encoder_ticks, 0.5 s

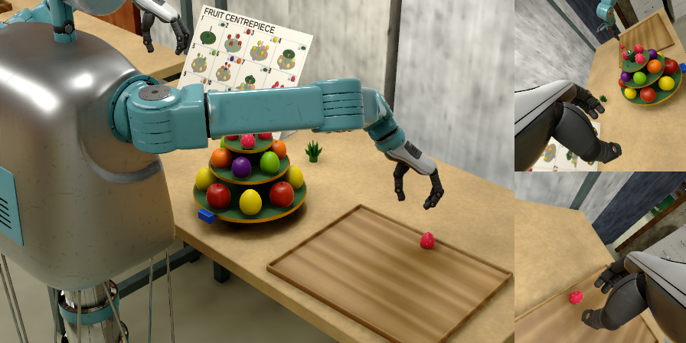R joints 96 43 -122 74 63 -72 112, 562 -432 986, -1 0 -100, 34 -94 -1, 41, tips 15 19 124, 21 75 125, 4 75 125. L joints 64 54 -36 107 90 -86 -13, 458 238 1184, 0 0 -100, -53 85 0, 55, tips 15 -12 124, 21 -81 125, 4 -82 125. Torso joints 408. Base. Camera -697 -1176 1897, 62 60 -51, 69 -73 -2
3145,2538,664,2886,2765,1224,3326,41,15,19,124,21,75,125,4,75,125,2778,2660,1636,3264,3070,1066,1897,55,15,-12,124,21,-81,125,4,-82,125,408,0,0,2048

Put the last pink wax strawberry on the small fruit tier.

3042,2468,647,2674,2804,1333,3285,41,15,19,124,21,74,125,4,74,125,2786,2660,1638,3265,3074,1060,1901,55,15,-12,124,21,-81,125,4,-81,125,404,0,0,2048
